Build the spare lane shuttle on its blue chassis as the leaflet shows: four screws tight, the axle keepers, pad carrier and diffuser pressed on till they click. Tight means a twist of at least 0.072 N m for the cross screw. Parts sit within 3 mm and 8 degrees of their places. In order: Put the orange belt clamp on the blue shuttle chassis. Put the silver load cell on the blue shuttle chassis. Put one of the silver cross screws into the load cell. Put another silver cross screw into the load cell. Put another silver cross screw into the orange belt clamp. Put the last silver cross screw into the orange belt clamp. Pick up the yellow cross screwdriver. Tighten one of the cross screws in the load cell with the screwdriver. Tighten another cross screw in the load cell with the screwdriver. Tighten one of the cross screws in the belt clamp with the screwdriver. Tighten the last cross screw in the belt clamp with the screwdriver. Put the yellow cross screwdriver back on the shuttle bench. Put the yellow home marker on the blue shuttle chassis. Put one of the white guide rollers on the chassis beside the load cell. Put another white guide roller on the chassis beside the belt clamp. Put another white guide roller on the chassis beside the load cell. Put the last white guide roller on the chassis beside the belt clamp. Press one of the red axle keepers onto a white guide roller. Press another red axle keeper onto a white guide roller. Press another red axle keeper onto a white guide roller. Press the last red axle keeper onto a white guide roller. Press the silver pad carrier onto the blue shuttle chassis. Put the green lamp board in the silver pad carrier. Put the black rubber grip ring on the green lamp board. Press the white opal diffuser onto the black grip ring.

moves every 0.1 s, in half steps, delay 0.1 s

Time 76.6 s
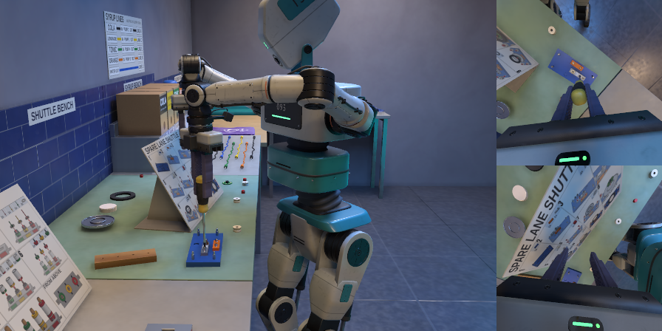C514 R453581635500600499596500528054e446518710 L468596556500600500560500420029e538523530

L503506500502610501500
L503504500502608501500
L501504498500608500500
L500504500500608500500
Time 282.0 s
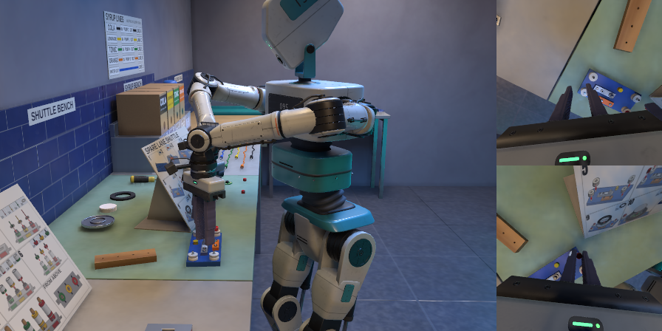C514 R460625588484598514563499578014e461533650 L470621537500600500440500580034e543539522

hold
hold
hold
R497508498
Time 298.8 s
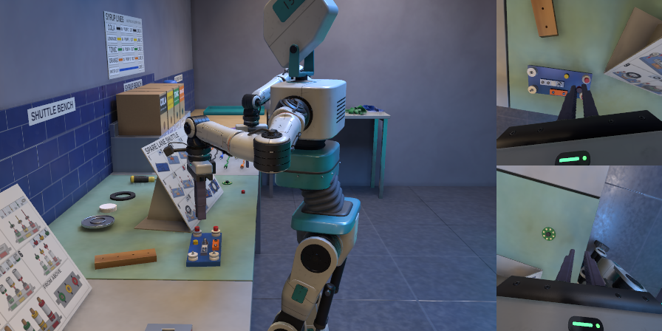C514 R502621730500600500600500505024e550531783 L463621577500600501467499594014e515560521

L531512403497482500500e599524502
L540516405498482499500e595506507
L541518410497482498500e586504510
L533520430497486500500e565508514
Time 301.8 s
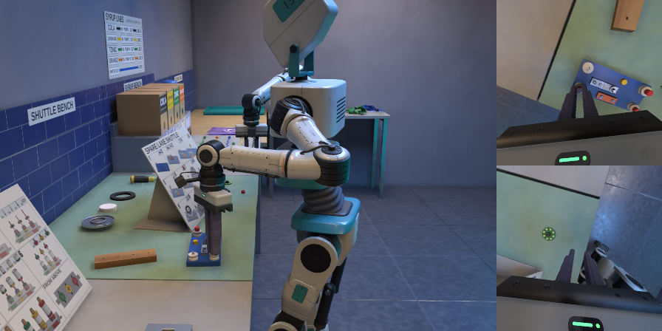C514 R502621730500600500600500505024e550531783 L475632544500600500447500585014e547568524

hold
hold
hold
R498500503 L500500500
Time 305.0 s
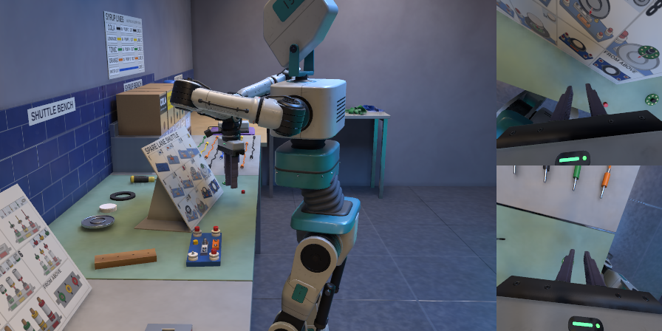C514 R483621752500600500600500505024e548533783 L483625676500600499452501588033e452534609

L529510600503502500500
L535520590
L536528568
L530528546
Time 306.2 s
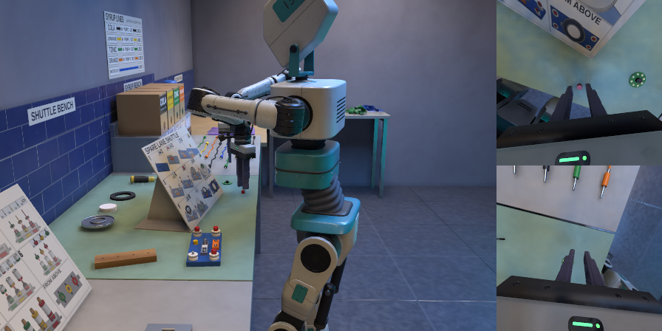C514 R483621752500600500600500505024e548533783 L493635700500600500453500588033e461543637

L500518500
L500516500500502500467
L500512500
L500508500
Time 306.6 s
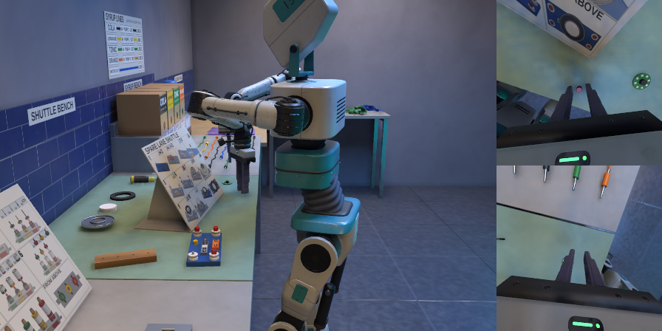C514 R483621752500600500600500505024e548533783 L493639701500600500454500589033e461546637

hold
L500502500
hold
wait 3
L498476499
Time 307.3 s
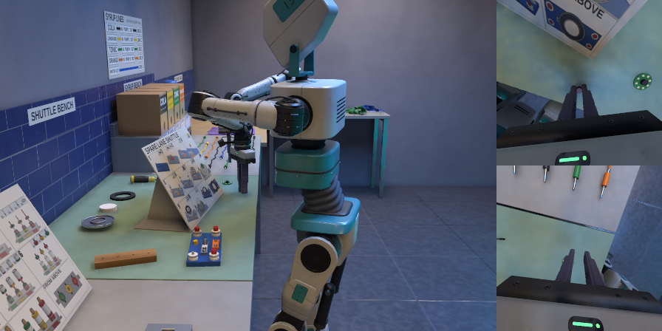C514 R483621752500600500600500505024e548533783 L493639700500600500454500589014e461546637

L497450498
L485428486
L473422469
L464440442
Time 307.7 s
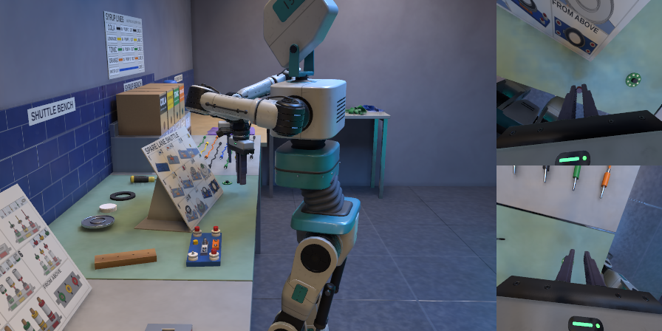C514 R483621752500600500600500505024e548533783 L491628698500600500454500589014e460541634

L463466416
L468486403499500502500
L473496397e480482404
L476500396e485486398
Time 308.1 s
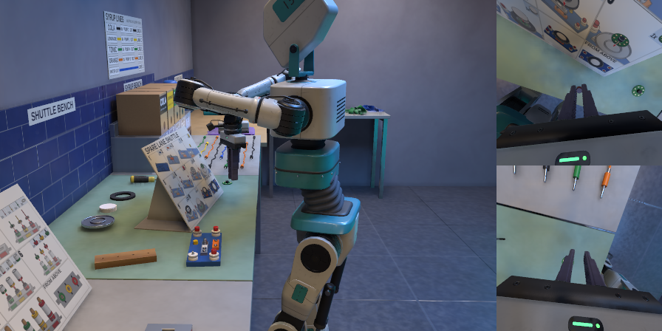C514 R483621752500600500600500505024e548533783 L483621680499600501454499589014e454534616

L477502395e492492396
L477502395e498496390
L479502393e508500388
L477502395e517502385
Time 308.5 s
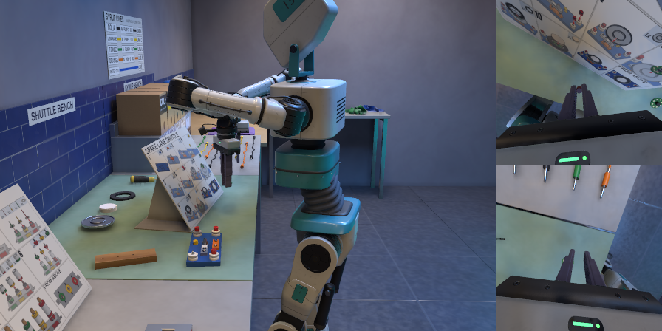C514 R483621752500600500600500505024e548533783 L478621657500600501454499589014e452532593

L477502395e528506381
L477502395e539512379
L477500395e552518379
L476500393e565522381
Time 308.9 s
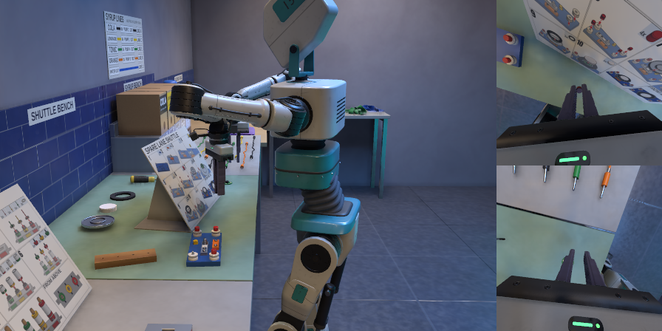C514 R483621752500600500600500505024e548533783 L473621634500600501454499589014e458534566

L476502393e578528388
L476502393
L476500393
L477500395
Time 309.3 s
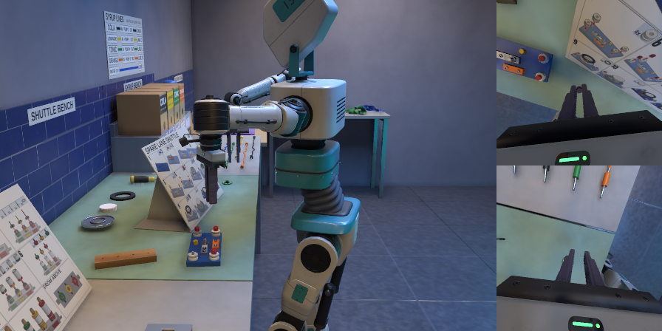C514 R483621752500600500600500505024e548533783 L468621612500600501454499589014e476541540

L477502395497502500500
L479504393
L483506391
L488508390e599550475
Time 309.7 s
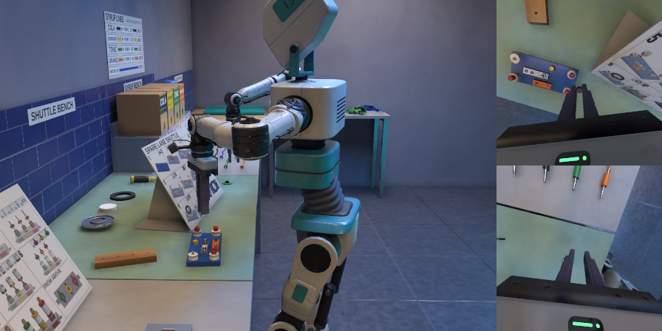C514 R483621752500600500600500505024e548533783 L464621589500600501455499589014e500552524

L493510391e592546485
L493512391e580536494
L494512390e568526499
L493512391e559520502
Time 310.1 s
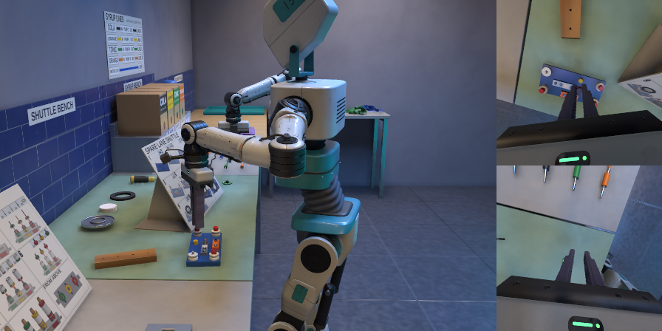C514 R483621752500600500600500505024e548533783 L462623566500600501455499589014e521562521

L493514397e546512502
L494516415e530508503
L497520442e519504502
L496514469e507502500
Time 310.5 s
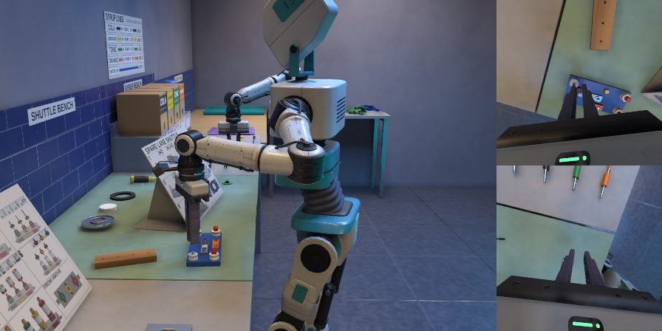C514 R483621752500600500600500505024e548533783 L461626546500600501455499589014e532566521

hold
L500500497
hold
hold
L502506501
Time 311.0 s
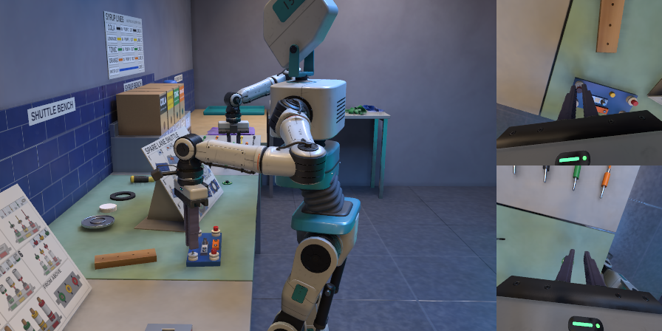C514 R483621752500600500600500505024e548533783 L461628544500600500455500589014e533566521

L502512501
L500514500
L500514500
L500514500
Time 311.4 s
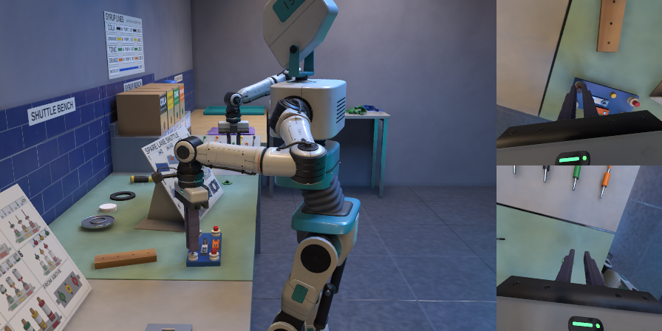C514 R483621752500600500600500505024e548533783 L461630544500600500455500589014e533566521

L500514500
L500514500
L500514500
L500516500
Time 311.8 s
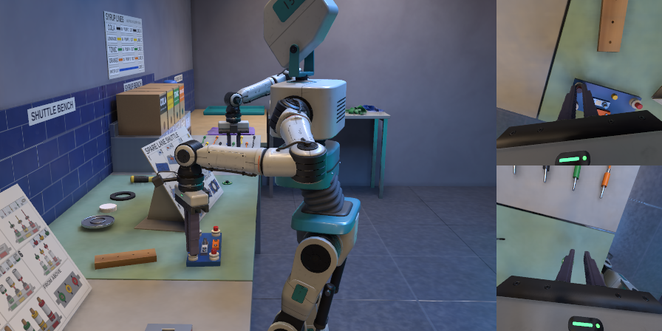C514 R483621752500600500600500505024e548533783 L461632544499600500455500589014e533565521

L500512500
L500504500
L500496500
L500494500
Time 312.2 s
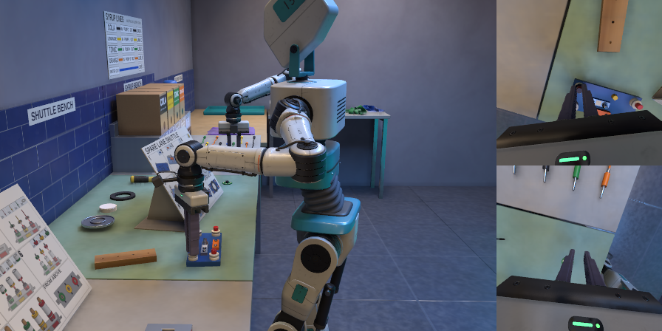C514 R483621752500600500600500505024e548533783 L461632544500600500455500589014e533565521

hold
hold
hold
L500500500
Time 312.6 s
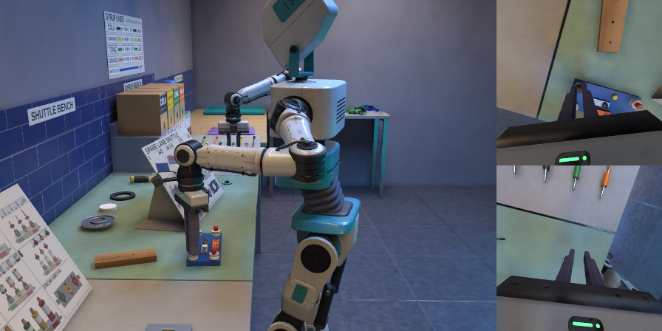C514 R483621752500600500600500505024e548533783 L461632544500600500455500589014e533565521

L500502500500500500510e499506502
L500500500500500500509
hold
hold
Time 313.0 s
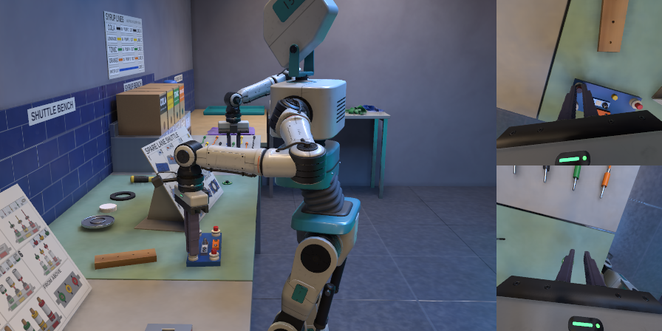C514 R483621752500600500600500505024e548533783 L461632544500600500455500589014e533566521

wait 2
L500498500
L500490500
L500478500
L496466505
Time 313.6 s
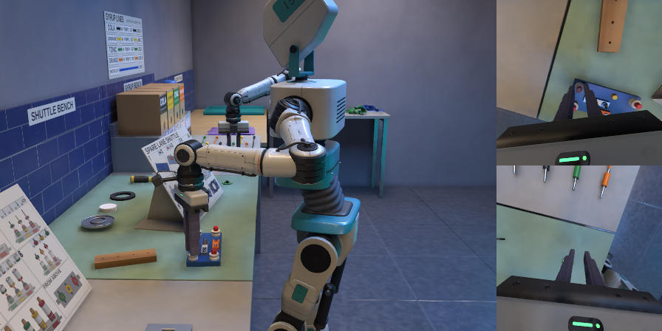C514 R483621752500600500600500505024e548533783 L461631544500600500455500589023e533566521

L490458513
L475462533e457492497
L458472551e437486497
L457486553e436478499
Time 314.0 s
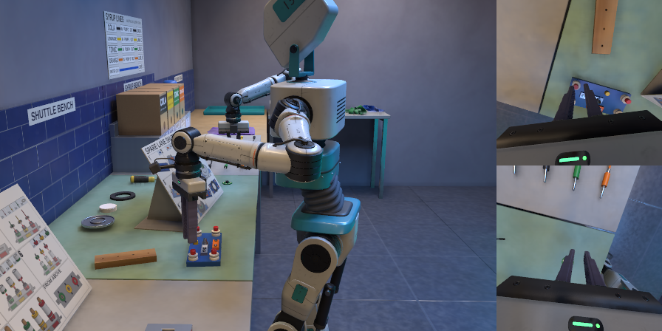C514 R483621752500600500600500505024e548533783 L458623547499600500455500589023e528564521

L466496542e446478502
L482500524
hold
hold
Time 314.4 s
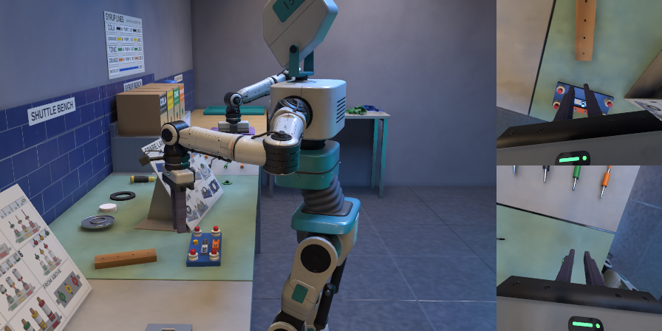C514 R483621752500600500600500505024e548533783 L451621556500600500455500589023e517560521

hold
B500500498
B500500489
B500500472
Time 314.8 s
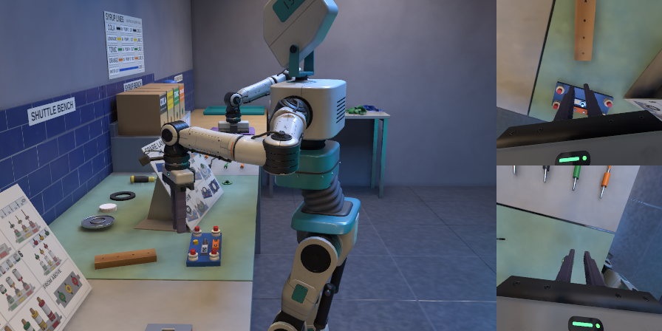C514 R483621752500600500600500505024e548533783 L451621556500600500455500589023e517560521

L499500502 B500500457
R502502501 B500500451
R502500501 B500500458
L500500500 B500500474
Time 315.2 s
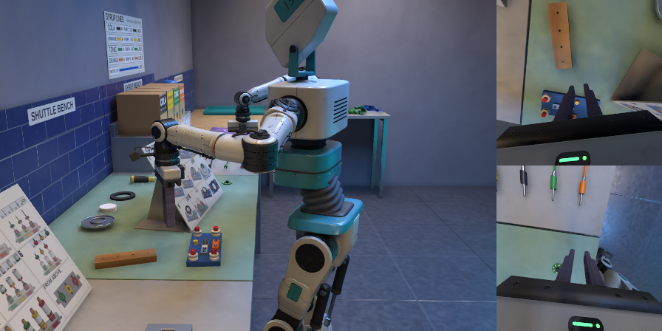C514 R495621760500600500600500494024e564533784 L441621569500600500465500594023e503560526

L501500498
R497500498
hold
hold
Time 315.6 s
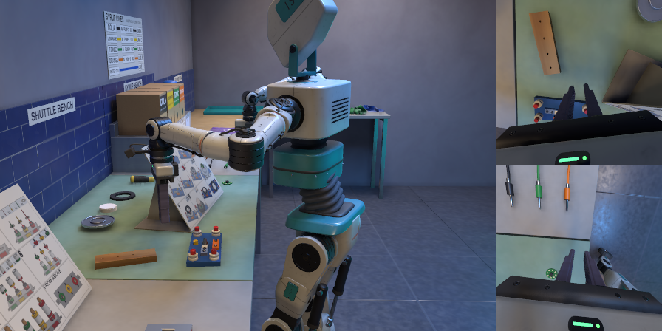C514 R500621763500600500599500489024e570533783 L438621575500600500470500595023e497560529

L500500500
hold
hold
L478500506500500500540
L453500512500498500540
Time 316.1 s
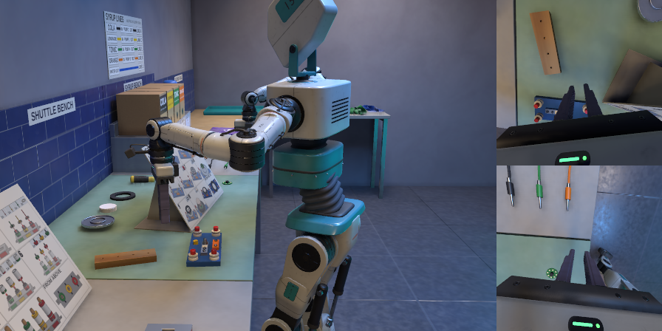C514 R500621763500600500599500489024e569533783 L438621575500600500469500595023e497560529

L431500518500498500540
L417500520500498500540
L409498524500498500540
L405494528500496500540
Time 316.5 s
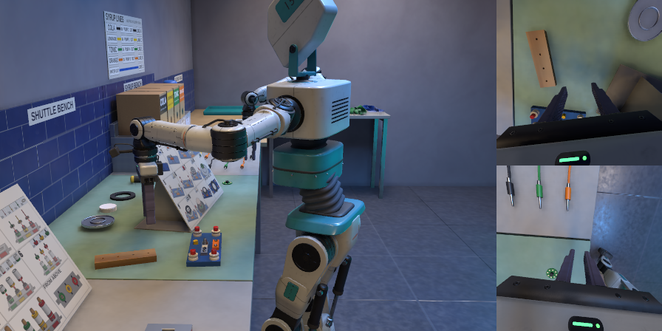C514 R500621763500600500599500489024e569533783 L424621578500600500468500595063e484554534

L409480536500496503540
L419468544500498503522
L430456552500498503500e441460558
L437454560
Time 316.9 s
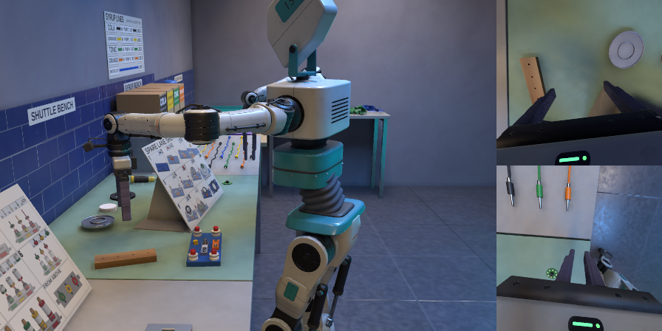C514 R500621763500600500599500489024e569533783 L404617586501600500466500594121e468546545

L437462565499496502500
L439486567
L440518562502498501500
L443548558500498503500
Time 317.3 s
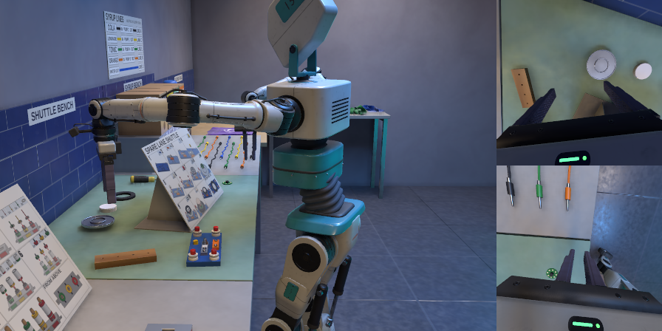C514 R500621763500600500599500489024e569533783 L391610600501600500464500593121e455539561

L448564551499496502500
L455566546
L467560533500498503500
L477548520
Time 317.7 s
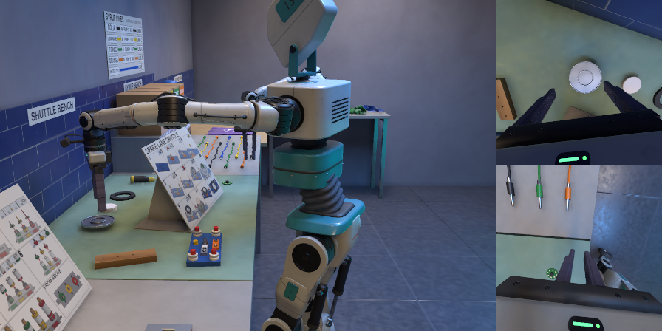C514 R500621763500600500599500489024e569533783 L379622611501600500462501592121e446544579

L488526509
L496508502
hold
hold
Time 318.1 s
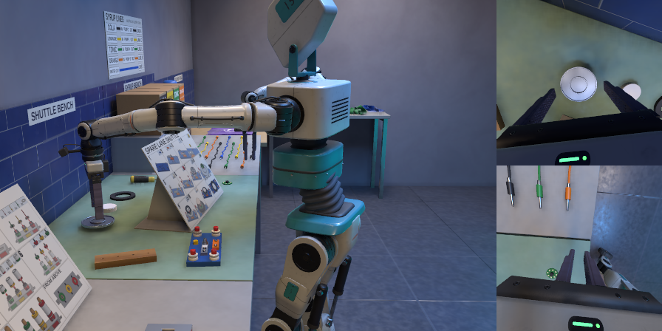C514 R500621763500600500599500489024e569533783 L376629614500600500461500592121e444547584

hold
L498516499
L500530497
L501530498
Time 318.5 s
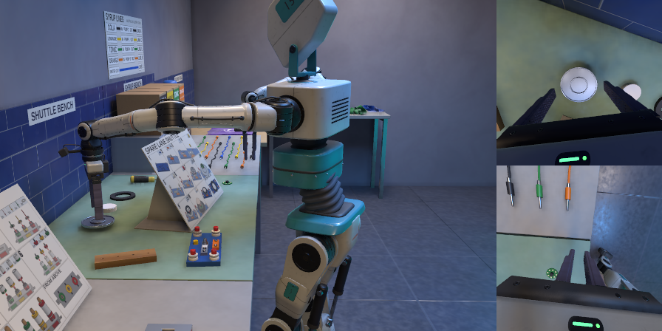C514 R500621763500600500599500489024e569533783 L376630614499600500461500592121e444548584

L500522500
L499520502
L500520500500500500460
L500514500500500500460
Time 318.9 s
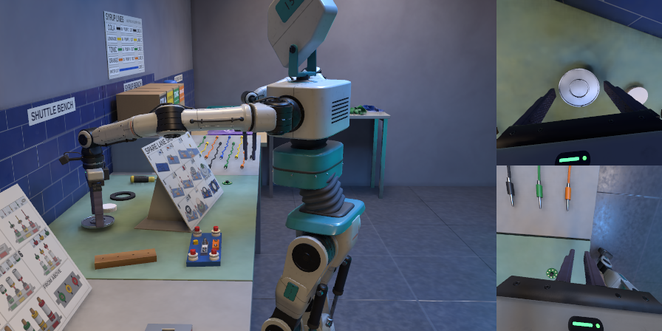C514 R500621763500600500599500489024e569533783 L376635614500600500461500592121e444551585

L500508500500500500460
L500504500500500500460
L500502500500500500490
L500502500500500500490
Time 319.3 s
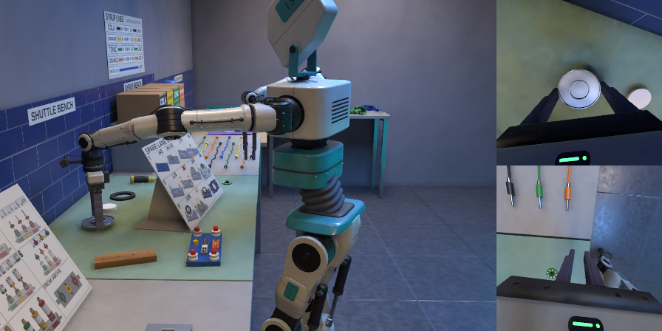C514 R500621763500600500599500489024e569533783 L376637614500600500461500592103e444552586

L500502500500500500490
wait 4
R485506483500482500508 L500478500
R470512467500462500500 L502452497
R460518454500446500500 L511428486
R453520446500436500500 L523420470501502498500e519452449
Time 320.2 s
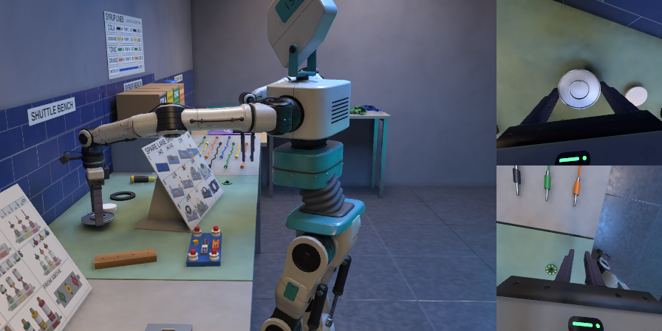C514 R497622759501600500600499503032e565534783 L376632614500600500461500592103e444549584

R449520441500432500500 L527436442
R447520442499432502500 L529464416501502498500
R447522442499432502500e431508472 L533486404
R450520444499434502500 L542494406498502499500
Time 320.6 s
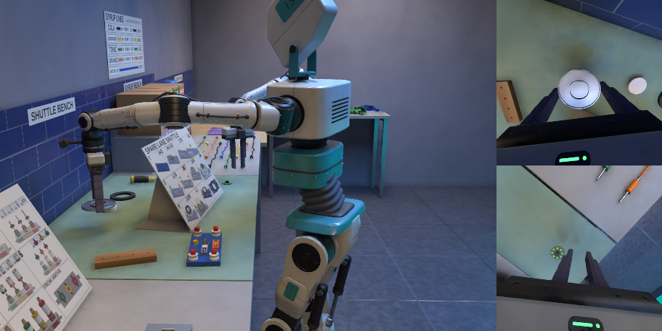C514 R486627747501600500586499551032e549535779 L382619602499600500463499593103e450542570

R458518450500442500500 L559498419498504499500
R466516462500456500500 L575500434
R481508478500476503500 L589502450501502498500
R495502494500492503500 L598504461501502498500
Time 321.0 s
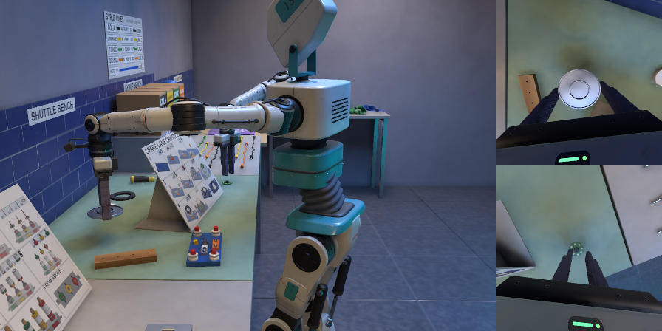C514 R477631736501600500556499583032e536538772 L394619584499600500465500594103e462544551

L603504471500502497500
L602506475500502497500
L601506476500504497500
L603506478e585546462
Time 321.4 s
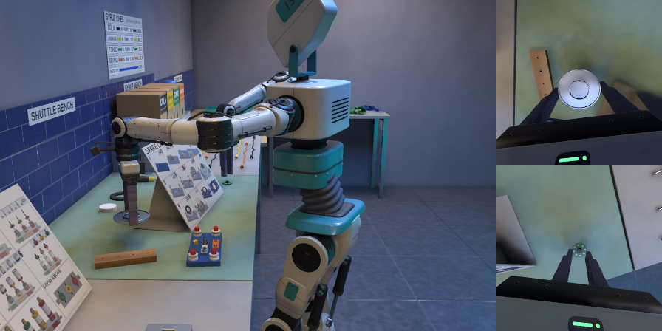C514 R476631735500600500553500585032e536538772 L416620577499600500466499594103e480552536

L604506476500502497500
L603506478501502498500
L604506476500502497500
L602506475500502497500
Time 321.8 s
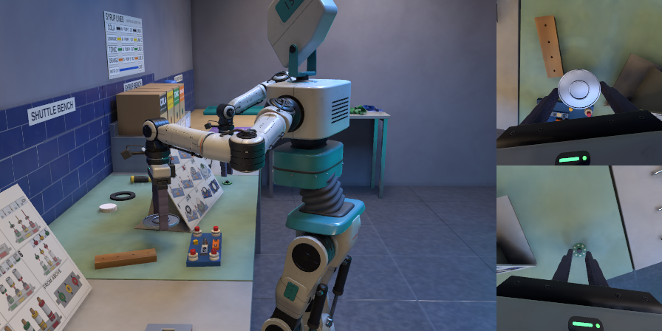C514 R476631736500600500554500584032e536538772 L438621571499600501468499595103e500562528

L601506476500504497500
L597508476e605494497
L577512481e588476500
L555516487
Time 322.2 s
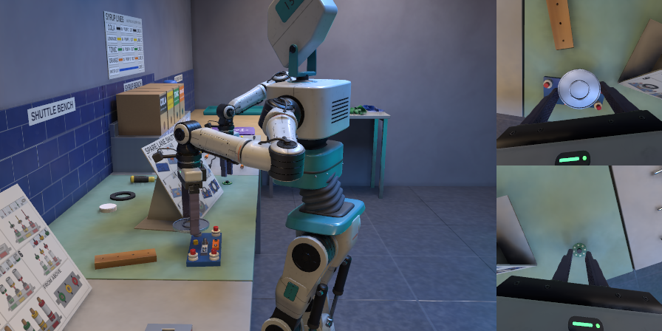C514 R476631735500600500554500584032e536538772 L460623566499600500470499595103e524565527

L528510493
hold
L500500500500502500500
hold
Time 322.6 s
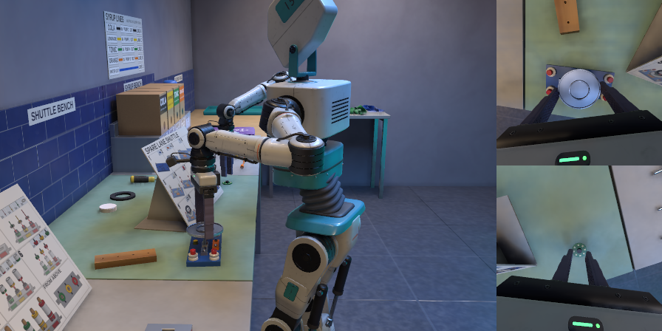C514 R476631736500600500554500584032e536538772 L467625565500600500470500595103e533562527

hold
R500514500 L500506500
R502526501 L500514500
R502530501 L500514500
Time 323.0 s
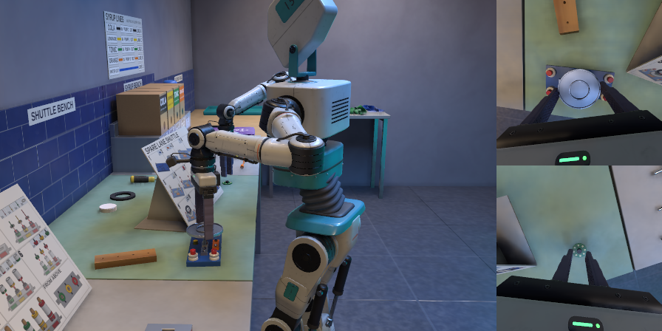C514 R476632736500600500554500584032e536539772 L467626564500600500471500596103e533562527

R500526500500500500468 L500512500
R500518500 L500512500
R500510500 L500514500
L500518500
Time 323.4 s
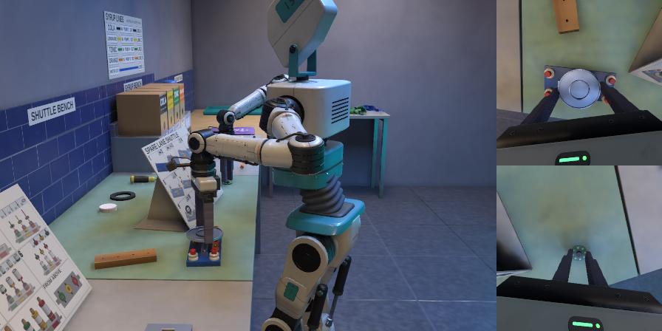C514 R476638736500600500554499584021e535541772 L467629564499600500471500596103e533562527

L500520500
L500526500
L500528500e499506502
Le502508501
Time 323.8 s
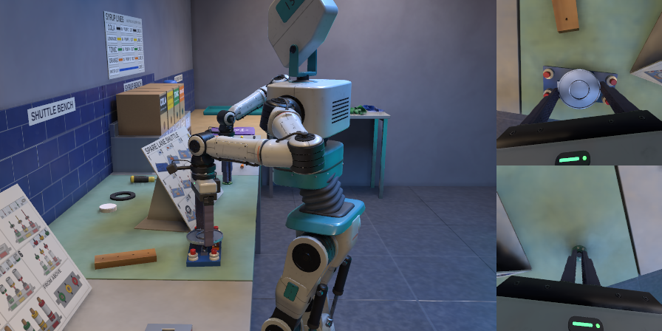C514 R476638736500600500554500584012e535542772 L467631564499600500471500596102e533562527

hold
L503512500
L502506501
L502498501
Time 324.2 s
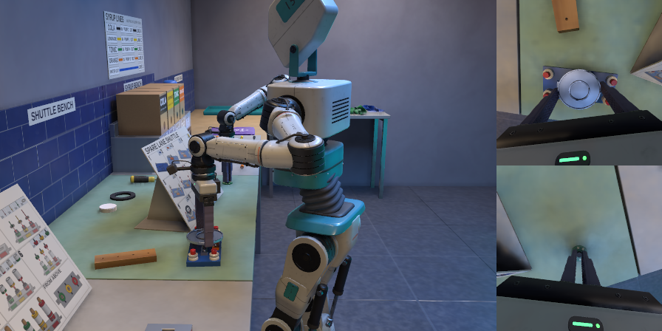C514 R476638736500600500554500584012e535542772 L467631564499600500471500596103e533562527

L502492501
hold
hold
L498492499
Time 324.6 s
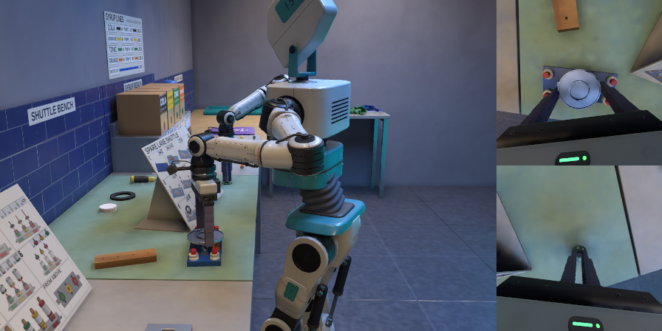C514 R476638736500600500554500584012e535542772 L468631565500600500471500596103e533562527

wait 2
R501504498
L502496501
L499500502
L499502502500500500510
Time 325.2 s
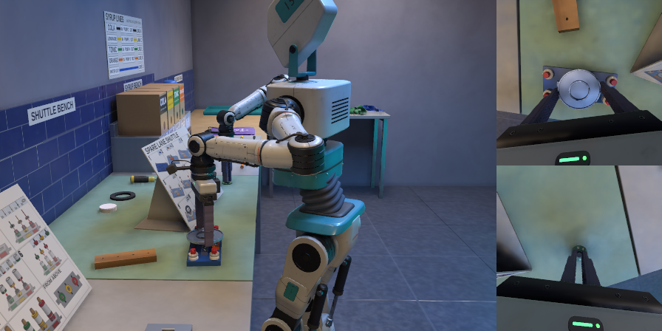C514 R476638736500600500554499584012e535542772 L467630564500600500471500596103e533562527

L500498500500500500508
hold
hold
hold
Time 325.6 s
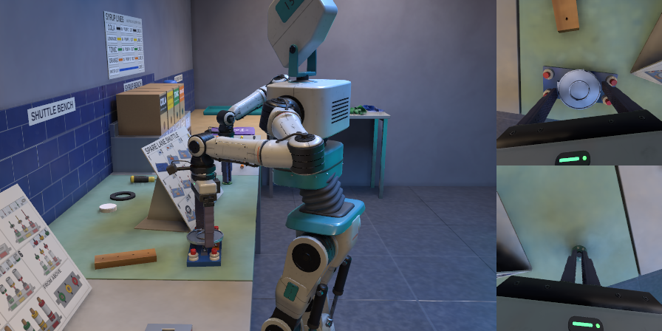C514 R476638736500600500554500584012e535542772 L467630564500600500471500596113e533562527

L500502500
R501492498 L500496500
R501474498 L500488500
R505450494e509468502 L500478500e497504500
